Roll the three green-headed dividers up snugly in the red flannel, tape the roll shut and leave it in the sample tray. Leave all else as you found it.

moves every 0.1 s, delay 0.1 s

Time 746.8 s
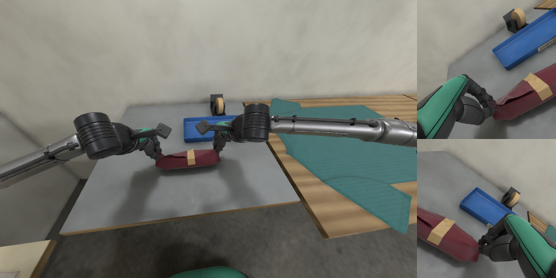C543 R512582335489599503484495599000t516538626i523550625m504546625r490543556l478542551e605528287 L459581326510599506514504401000t516463625i526452625m508452625r490457556l478458551e386550255

R501489499 L499489500
hold
L500499500
hold
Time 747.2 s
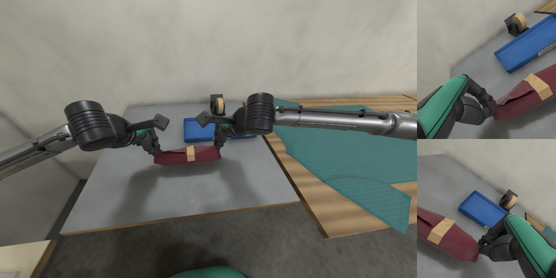C543 R512578335489599503484495599000t516538626i523550625m504546625r490543556l478542551e605527287 L459577326510599506514504401000t516463625i526452625m508452625r490457556l478458551e386550256

hold
hold
hold
hold
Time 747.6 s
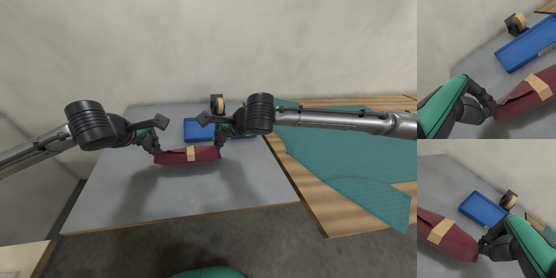C543 R512578335489599503484495599000t516538626i523550625m504546625r490543556l478542551e605527287 L459577326510599506514504401000t516463625i526452625m508452625r490457556l478458551e386550256

hold
R502496503 L501497502
R504493507 L504494506
R508492512 L508492512
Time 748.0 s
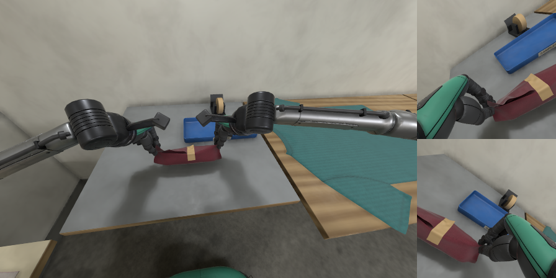C543 R513577336489599503484495599000t516538626i523550625m504546625r490543556l478542551e605527287 L460577327510599506514504401000t516463625i526452625m508452625r490457556l478458551e386550256

R511493517 L511492518
R514494523 L514494523e516498522
R517495528 L517495527
R519496531 L519497531500501500500
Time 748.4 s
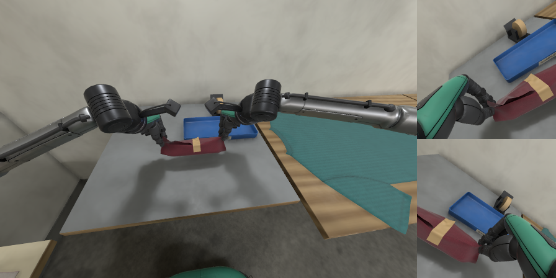C543 R518575344489599502483496599000t516538626i523550625m504546625r490543556l478542551e606526285 L464574335510599505514504401000t516463625i526452625m508452625r490457556l478458551e391550263

R521497533501501500500 L521498533
R522498534 L522499535
R522500535500501500500e499498501 L522499536
R522500536e498497502 L522499537501501500500
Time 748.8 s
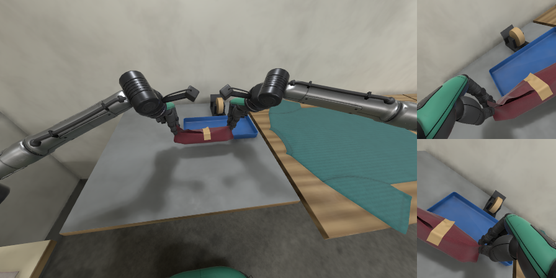C543 R528574359489599502484496599000t516538626i523550625m504546625r490543556l478542551e607526285 L474573351510599505513503401000t516463625i526452625m508452625r490457556l478458551e405549276

R522499536501501500500 L522500536
R521499534 L521500534
R520500531 L520501532
R518502528 L518502529
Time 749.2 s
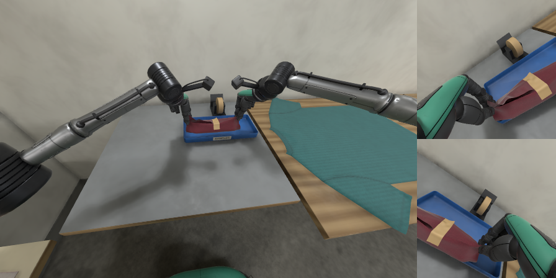C543 R536574374489599503485496599000t516538626i523550625m504546625r490543556l478542551e605526286 L483574365510599504512503401000t516463625i526452625m508452625r490457556l478458551e418547284

R516505525 L516505525
R513508520501501500500 L513508522
R510511517 L510511518501501500500e517497506
R508514513 L507514513
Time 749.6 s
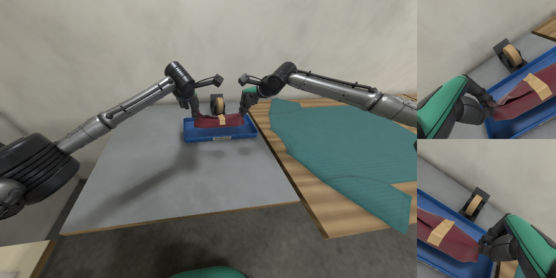C543 R542577382489599503486495599000t516538626i523550625m504545625r490543556l478542551e603528288 L488576374510599504512503401000t516463625i526452625m508452625r490457556l478458551e427547287

R505516508 L505516509
R503517504 L502519504
R501518501 L501518501
R500517499e499503501 L500517499
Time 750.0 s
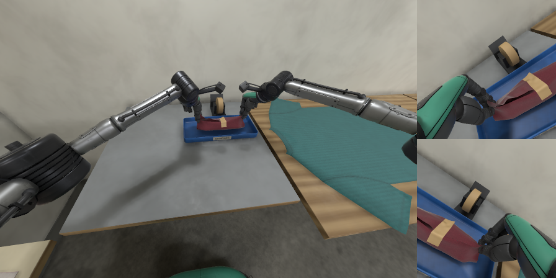C543 R544584385489599503486495599000t516538626i523550625m504545625r490543556l478542551e601530290 L490584377510599505511504401000t516463625i526452625m508452625r490457556l478458551e431547288

R500515499 L500515499
R500513499 L499514499
R500512499 L500512500
R500511500 L500511500
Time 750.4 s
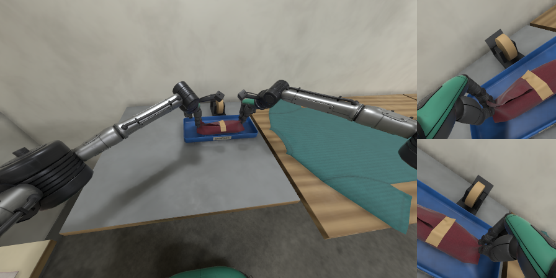C543 R544591385489599503486495599000t515538626i523550625m504545625r490543556l478542551e601533290 L490590377510599505511504401000t516463625i526452625m508452625r490457556l478458551e431551287

R500510500 L500511499
R500509500 L500510499
R500508499 L500507500
R500505499 L500504500
